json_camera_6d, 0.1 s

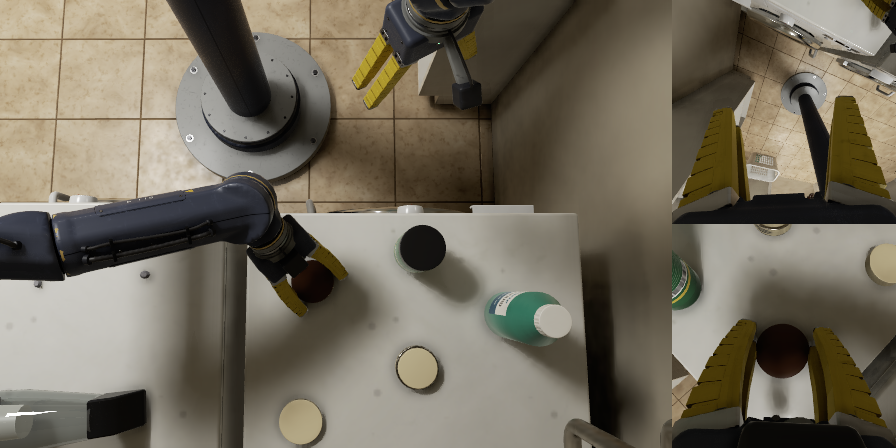R -31 109 895, 42 56 72, -75 66 -8, 70. L 101 -201 679, 0 13 99, -88 47 -6, 110. Camera 934, 0 -13 -99
{"right": {"position": [-0.031, 0.109, 0.895], "rotation": [0.521, 0.500, -0.692, -0.746, 0.661, -0.083], "gripper": 0.070}, "left": {"position": [0.101, -0.201, 0.679], "rotation": [0.469, 0.876, -0.114, -0.883, 0.465, -0.058], "gripper": 0.110}}

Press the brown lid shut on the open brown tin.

{"right": {"position": [-0.031, 0.109, 0.898], "rotation": [0.521, 0.500, -0.691, -0.745, 0.662, -0.083], "gripper": 0.061}, "left": {"position": [0.101, -0.201, 0.679], "rotation": [0.469, 0.876, -0.114, -0.883, 0.466, -0.058], "gripper": 0.110}}
